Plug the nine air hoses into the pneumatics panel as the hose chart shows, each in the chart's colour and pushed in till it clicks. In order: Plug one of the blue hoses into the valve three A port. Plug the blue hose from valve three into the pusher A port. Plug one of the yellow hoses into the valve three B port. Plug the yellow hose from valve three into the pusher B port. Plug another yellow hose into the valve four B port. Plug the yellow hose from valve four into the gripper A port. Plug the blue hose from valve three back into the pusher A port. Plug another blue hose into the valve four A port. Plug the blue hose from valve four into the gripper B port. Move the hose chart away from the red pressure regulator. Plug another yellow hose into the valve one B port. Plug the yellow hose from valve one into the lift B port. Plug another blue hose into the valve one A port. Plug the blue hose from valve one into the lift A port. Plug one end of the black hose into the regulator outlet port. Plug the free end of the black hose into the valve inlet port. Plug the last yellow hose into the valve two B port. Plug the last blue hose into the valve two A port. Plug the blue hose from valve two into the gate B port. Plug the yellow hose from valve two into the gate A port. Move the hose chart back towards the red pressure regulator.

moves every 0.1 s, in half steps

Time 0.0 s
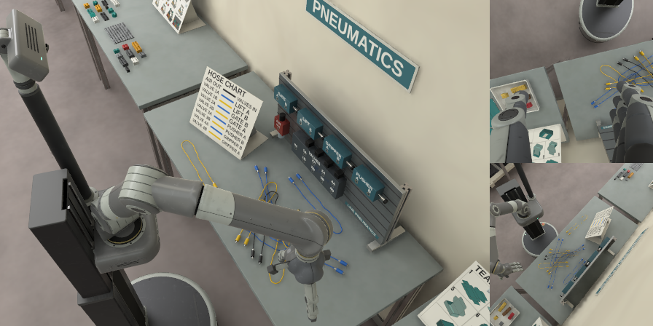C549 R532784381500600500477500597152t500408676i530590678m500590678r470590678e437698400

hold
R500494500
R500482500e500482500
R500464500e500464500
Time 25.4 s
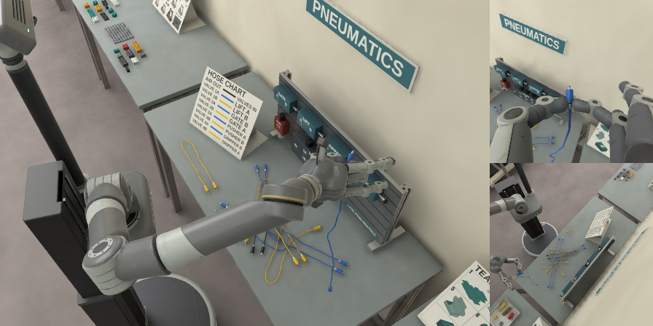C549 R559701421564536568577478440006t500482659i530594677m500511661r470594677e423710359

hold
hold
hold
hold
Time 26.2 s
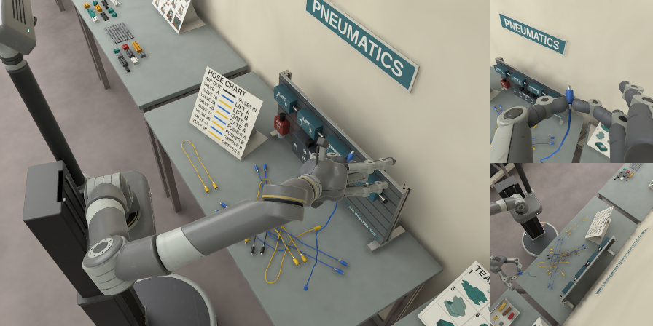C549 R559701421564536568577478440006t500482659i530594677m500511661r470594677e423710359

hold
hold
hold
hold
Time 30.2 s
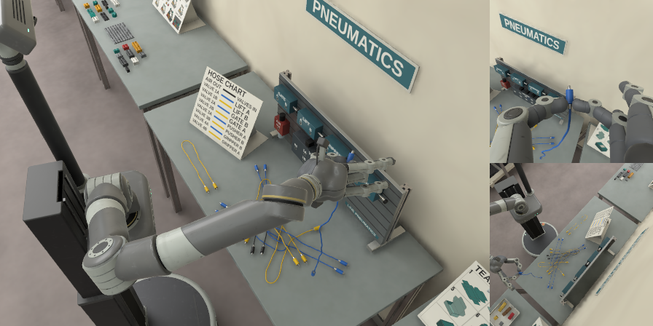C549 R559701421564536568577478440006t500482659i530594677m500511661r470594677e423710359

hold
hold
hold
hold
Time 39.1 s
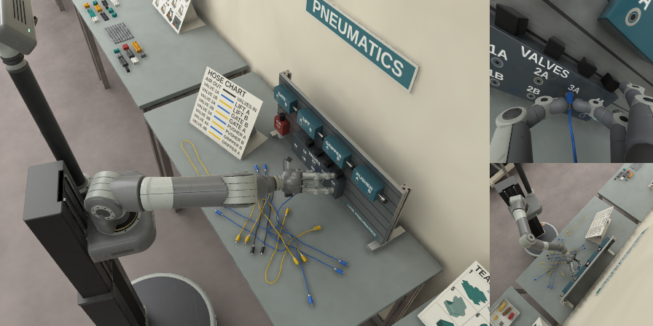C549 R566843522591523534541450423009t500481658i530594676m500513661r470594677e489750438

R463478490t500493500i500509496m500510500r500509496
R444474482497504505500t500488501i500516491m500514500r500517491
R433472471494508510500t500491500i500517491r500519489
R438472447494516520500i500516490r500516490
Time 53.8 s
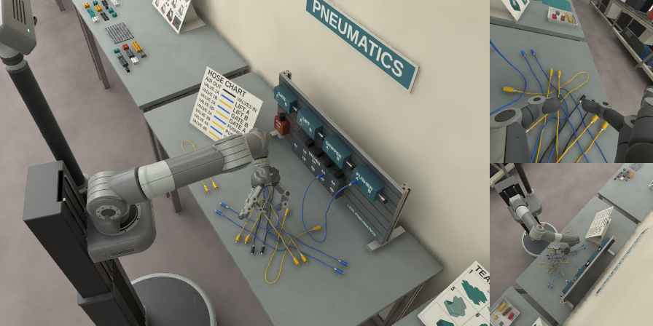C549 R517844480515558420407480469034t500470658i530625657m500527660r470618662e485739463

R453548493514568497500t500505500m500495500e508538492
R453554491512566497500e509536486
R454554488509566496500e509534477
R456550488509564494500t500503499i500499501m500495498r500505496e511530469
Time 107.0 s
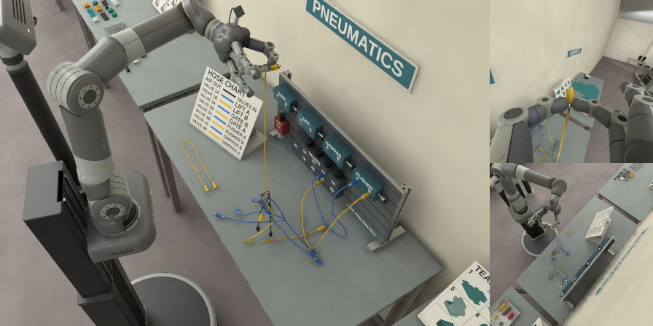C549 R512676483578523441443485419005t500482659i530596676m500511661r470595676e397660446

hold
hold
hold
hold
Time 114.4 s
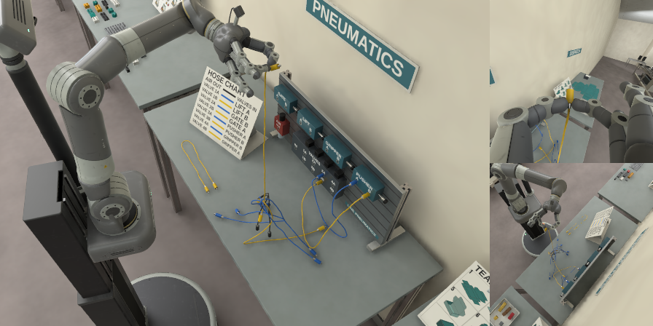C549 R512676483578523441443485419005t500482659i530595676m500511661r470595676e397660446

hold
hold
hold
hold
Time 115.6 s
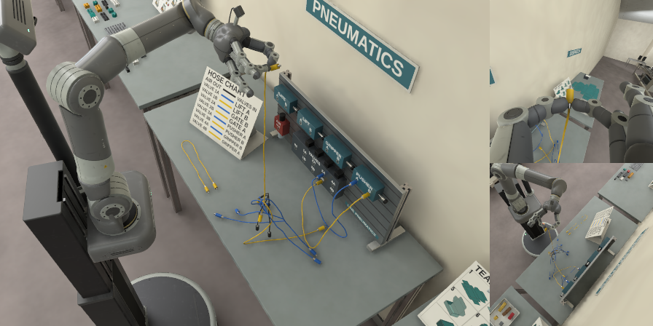C549 R512676483578523441443485419005t500482659i530595676m500511661r470595676e397660446

hold
hold
hold
hold
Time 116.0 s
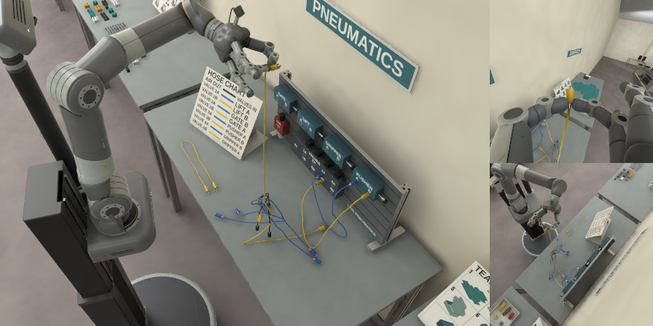C549 R512676483578523441443485419005t500482659i530595676m500511661r470595676e397660446

hold
hold
hold
hold
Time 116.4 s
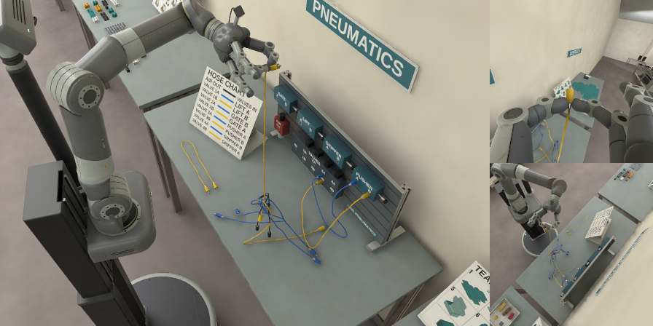C549 R512676483578523441443485419005t500482659i530595676m500511661r470595676e397660446

hold
hold
hold
hold
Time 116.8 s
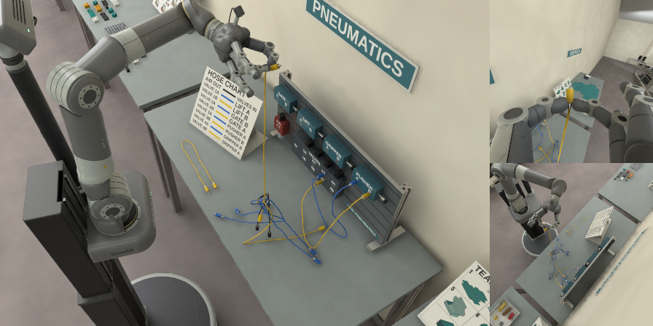C549 R512676483578523441443485419005t500482659i530595676m500511661r470595676e397660446

hold
hold
Rm500468476
hold
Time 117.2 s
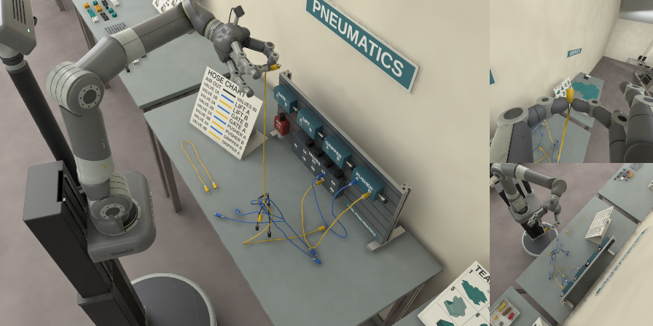C549 R512676483578523441443485419005t500482659i530595676m500511661r470595676e397660446

hold
hold
hold
hold
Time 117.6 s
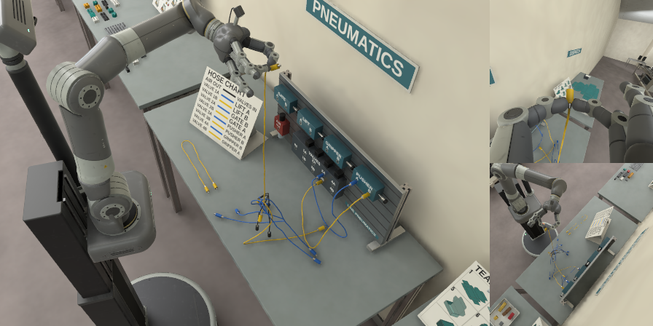C549 R512676483578523441443485419005t500482659i530595676m500511661r470595676e397660446

hold
hold
hold
hold
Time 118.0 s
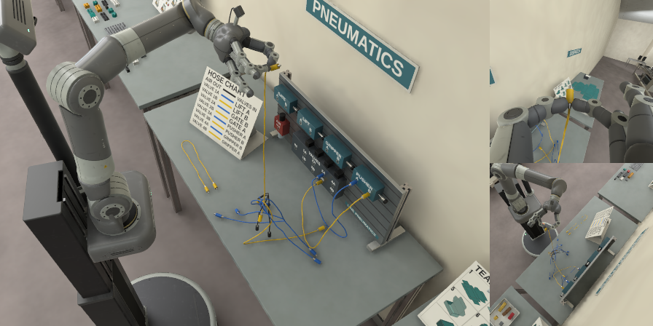C549 R512676483578523441443485419005t500482659i530595676m500511661r470595676e397660446

hold
hold
hold
hold
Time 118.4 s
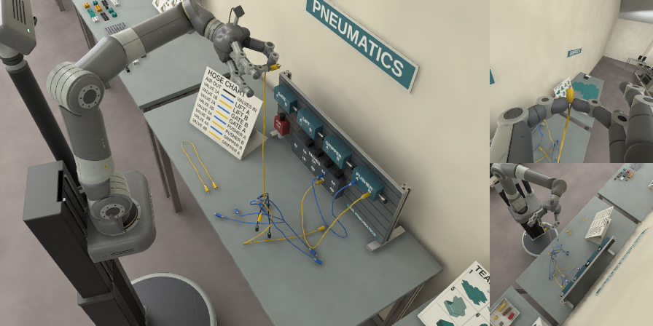C549 R512676483578523441443485419005t500482659i530595676m500511661r470595676e397660446

hold
hold
hold
hold
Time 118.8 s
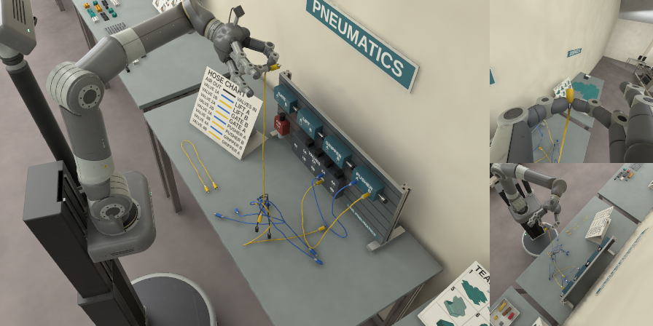C549 R512676483578523441443485419005t500482659i530595676m500511661r470595676e397660446

hold
hold
hold
hold
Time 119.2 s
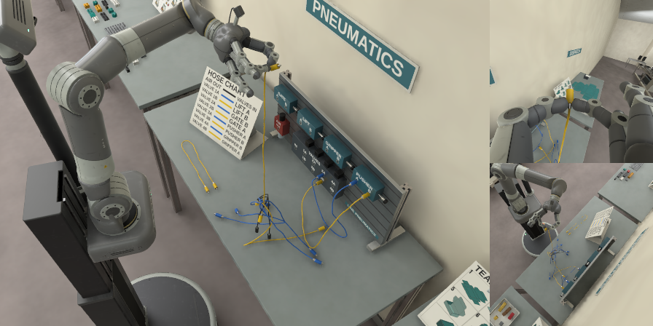C549 R512676483578523441443485419005t500482659i530595676m500511661r470595676e397660446

hold
hold
hold
hold
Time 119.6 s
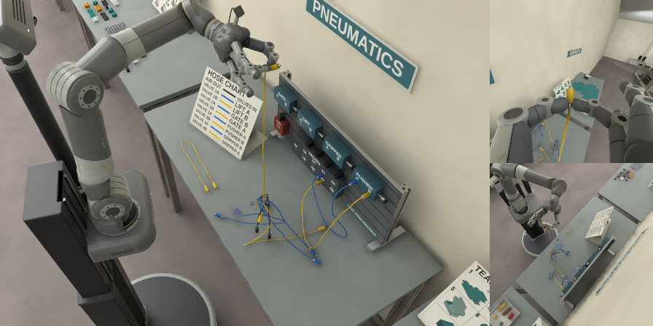C549 R512676483578523441443485419005t500482659i530595676m500511661r470595676e397660446

hold
hold
hold
hold
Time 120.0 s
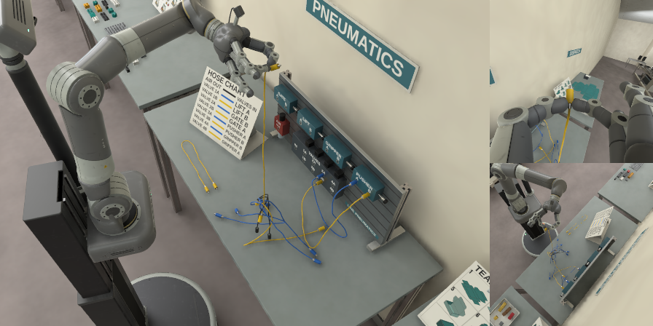C549 R512676483578523441443485419005t500482659i530595676m500511661r470595676e397660446

R498482509
R495462522
R491438539
R489420550
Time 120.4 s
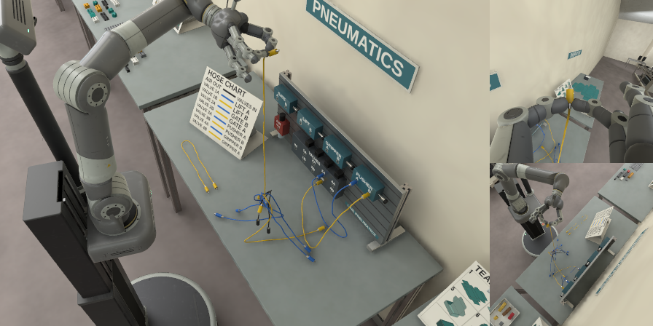C549 R511666490578523441443485419005t500482659i530595676m500511661r470595676e400660448

R492432543
R496456526
R498478511
hold
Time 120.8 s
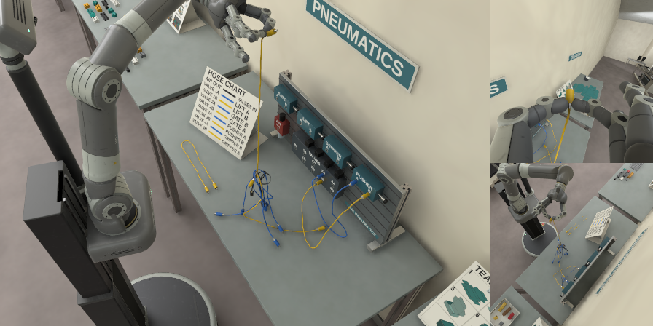C549 R510657495578523441443485419005t500482659i530595676m500511661r470595676e406661452

hold
hold
hold
hold
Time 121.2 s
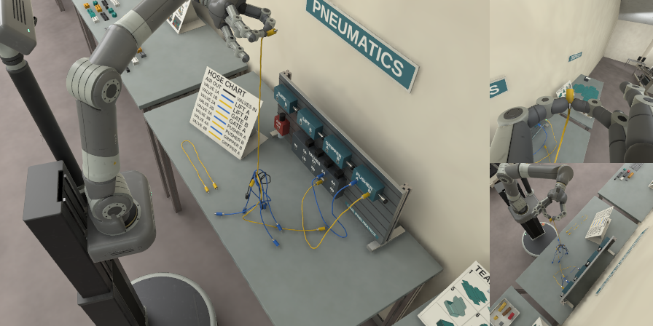C549 R510657495578523441443485419005t500482659i530595676m500511661r470595676e406661452

hold
hold
hold
hold
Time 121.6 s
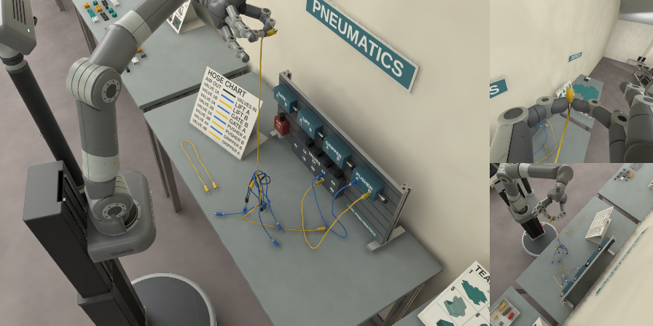C549 R510657495578523441443485419005t500482659i530595676m500511661r470595676e406661452

hold
hold
hold
hold
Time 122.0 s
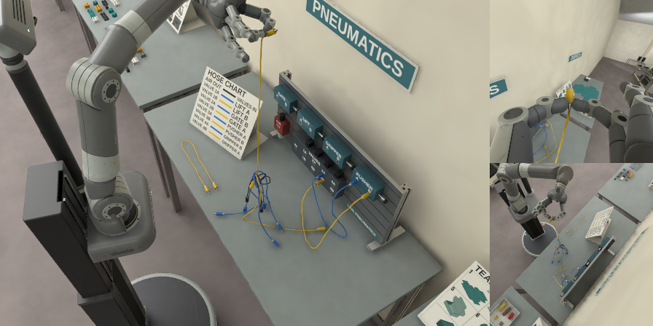C549 R510657495578523441443485419005t500482659i530595676m500511661r470595676e406661452

hold
hold
hold
hold
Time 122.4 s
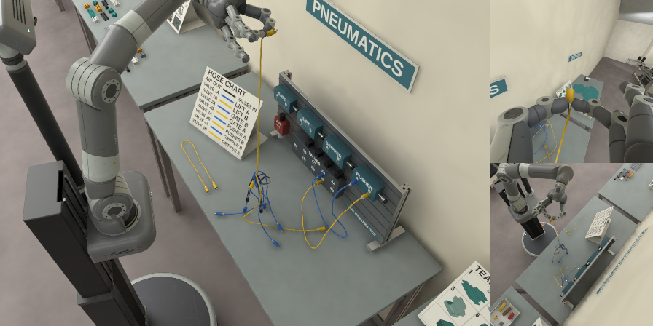C549 R510657495578523441443485419005t500482659i530595676m500511661r470595676e406661452

hold
hold
hold
hold
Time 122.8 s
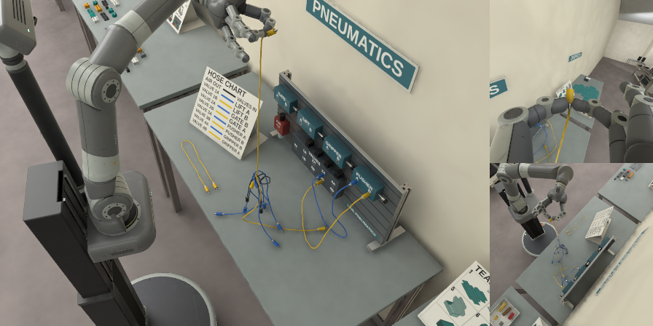C549 R510657495578523441443485419005t500482659i530595676m500511661r470595676e406661452

hold
hold
hold
hold
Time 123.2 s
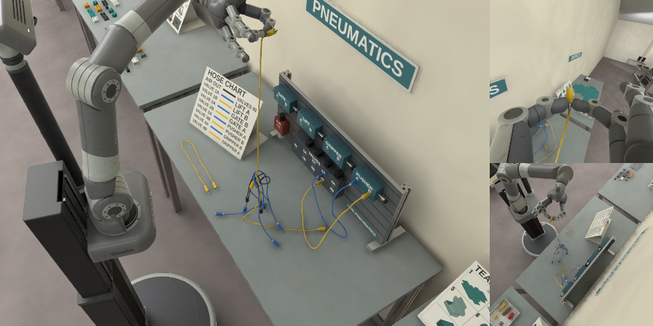C549 R510657495578523441443485419005t500482659i530595676m500511661r470595676e406661452

hold
hold
hold
hold
hold
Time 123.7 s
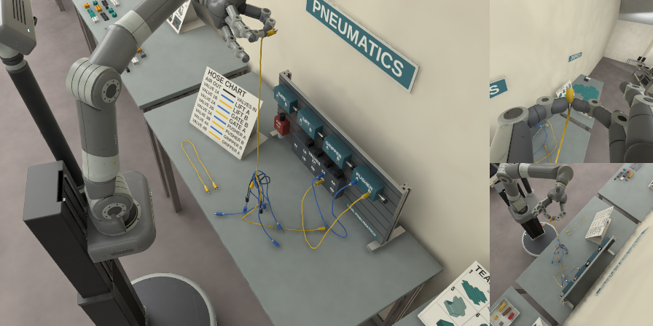C549 R510657495578523441443485419005t500482659i530595676m500511661r470595676e406661452

hold
hold
hold
hold
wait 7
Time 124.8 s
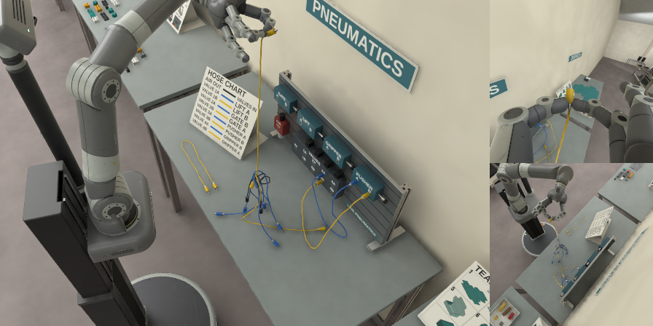C549 R510657495578523441443485419005t500482659i530595676m500511661r470595676e406661452

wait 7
Rm500467475
hold
hold
hold
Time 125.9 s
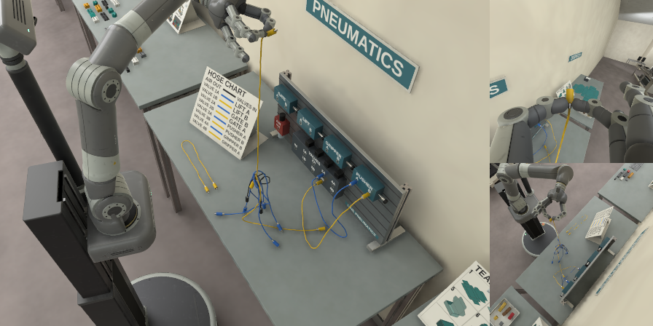C549 R510657495578523441443485419005t500482659i530595676m500511661r470595676e406661452

hold
hold
hold
hold
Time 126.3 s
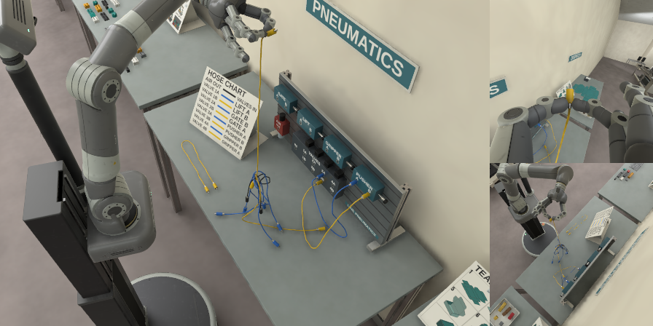C549 R510657495578523441443485419005t500482659i530595676m500511661r470595676e406661452

hold
hold
hold
hold
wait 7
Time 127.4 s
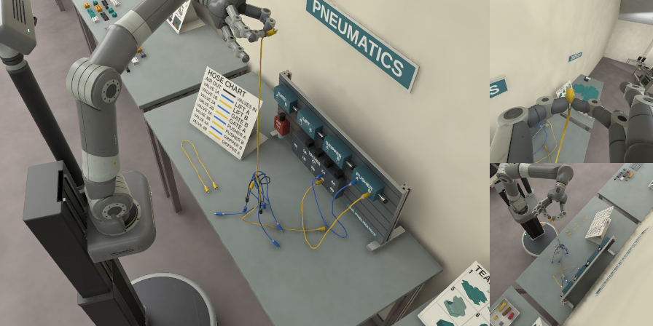C549 R510657495578523441443485419005t500482659i530595676m500511661r470595676e406661452

hold
hold
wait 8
Rt500523483m500467473
hold
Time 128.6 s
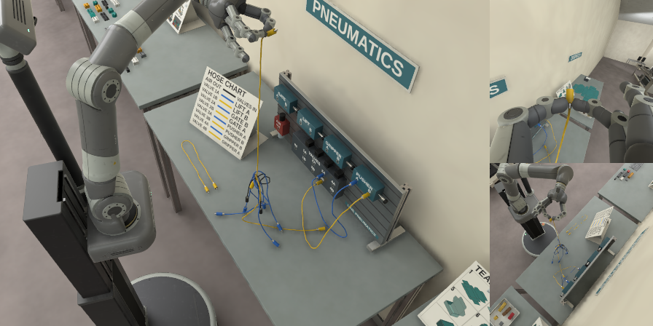C549 R510657495578523441443485419005t500482659i530595676m500511661r470595676e406661452

hold
hold
hold
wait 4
R505504485
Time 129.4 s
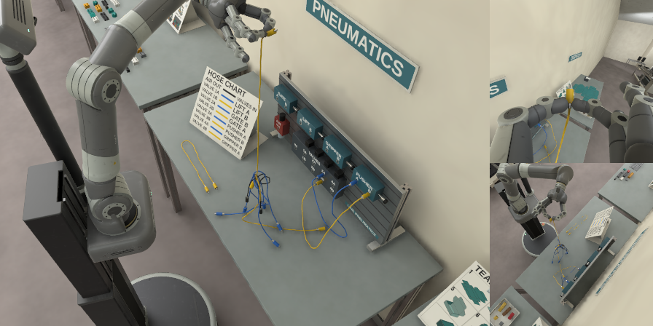C549 R510657495578523441443485419005t500482659i530595676m500511661r470595676e406661452

R511508467
R517514441
R522522419
R526532412
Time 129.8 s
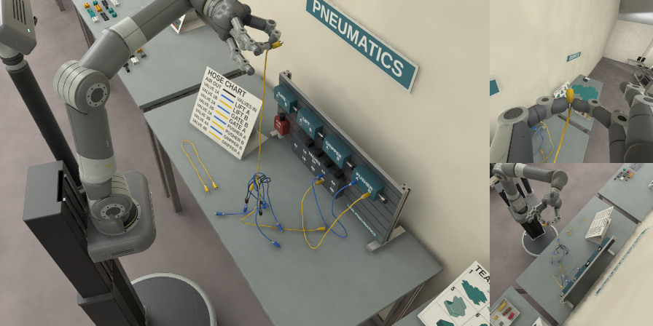C549 R514661483578522441443485419005t500482659i530595676m500511661r470595676e399660447

R526538412
R526548418
R525556422
R522564427
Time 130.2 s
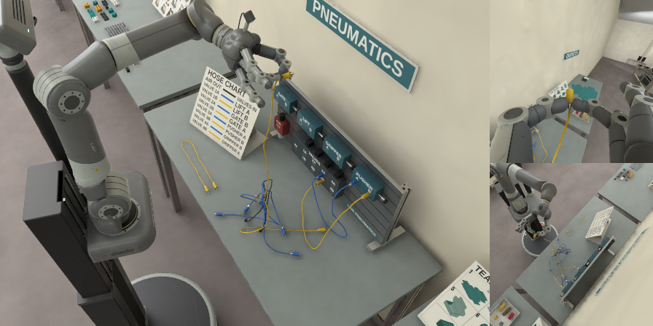C549 R520671464578522441443485419005t500482659i530595676m500511661r470595676e389659442

R521572431
R518576438
R518580446
R515586451
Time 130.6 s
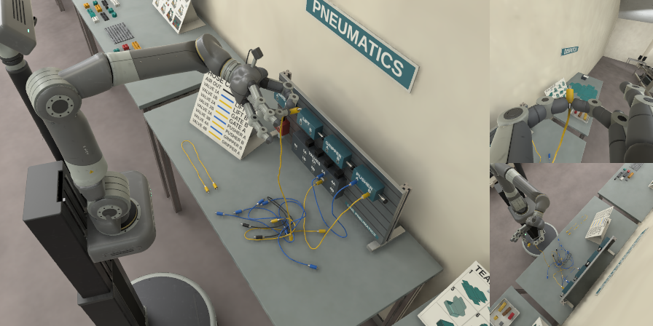C549 R524688450578522441443485419005t500482659i530595676m500511661r470595676e386660441

R513588460t500521485i500499501m500469476r500499501
R509586469t500522483m500467473
R507584478t500521484m500468475
R505580486t500519486m500471478r500498500
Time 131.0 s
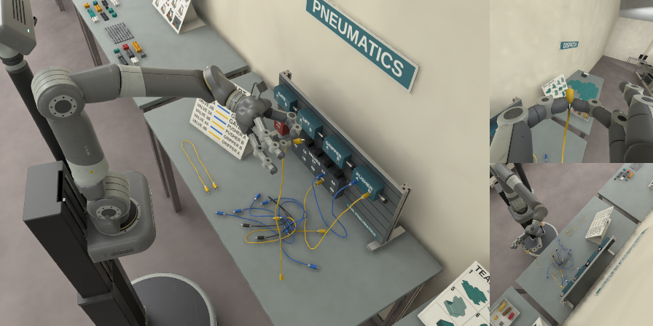C549 R526708443578522441443485419005t500482659i530594677m500511661r470595677e389659441

R502576491t500516489i500495502m500476483r500496501
R501574494t500513491m500481487r500495502
R501570496t500512492i500497501m500483489r500498501
R501558498i500501499r500501500
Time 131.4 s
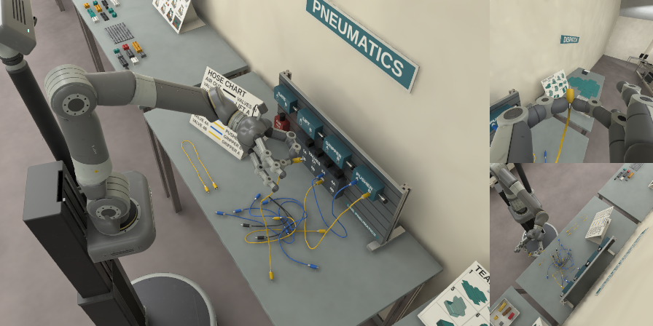C549 R527724441578523441443485419005t500482659i530590678m500511661r470590678e397659443

R502540500
R500520500i500504499r500503499
hold
hold
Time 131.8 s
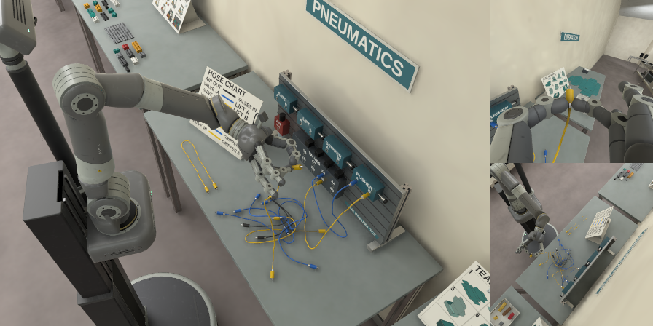C549 R527730441578523441443485419005t500482659i530594677m500511662r470593677e400660444

hold
R500500500
hold
hold
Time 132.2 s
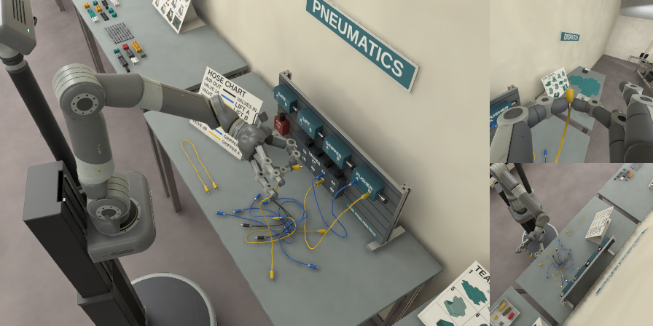C549 R527730441578523441443485419005t500482659i530594677m500511662r470593677e400660444

hold
hold
hold
hold
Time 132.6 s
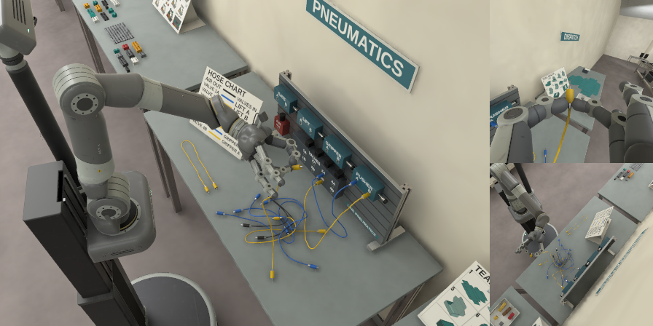C549 R527730441578523441443485419005t500482659i530594677m500511662r470593677e400660444

hold
hold
hold
R507490488502498500500
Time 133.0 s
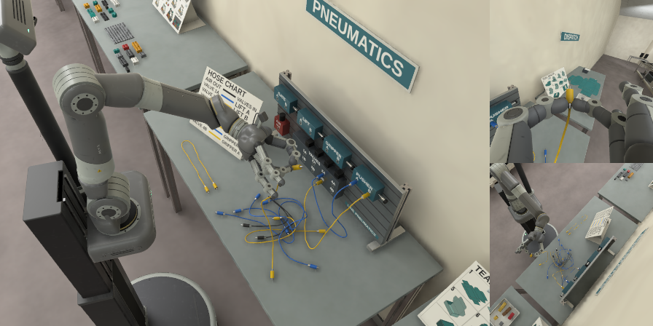C549 R527730441578523441443485419005t500482659i530594677m500511662r470593677e400660444

R518480473502496500500
R527470459502494501500
R535460448504494501500i500501499m500481487r500501499
R538456444504494501500t500515490m500478484
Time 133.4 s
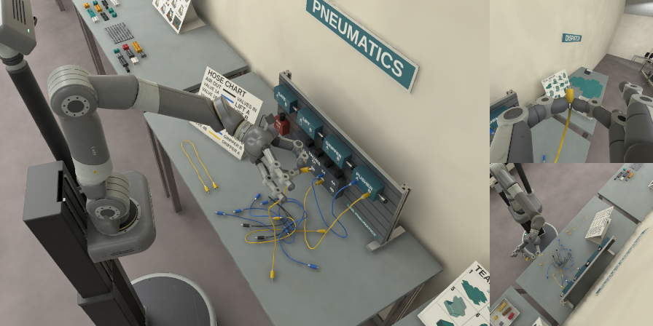C549 R533723433580524445446487417005t500482659i530594677m500511662r470593677e396659442

R538456446504492501500t500517489m500475481
R538454446504492501500t500519487m500472478
R538454444504492501500t500521486m500469476r500501500
R538456444504492501500t500522484m500467472
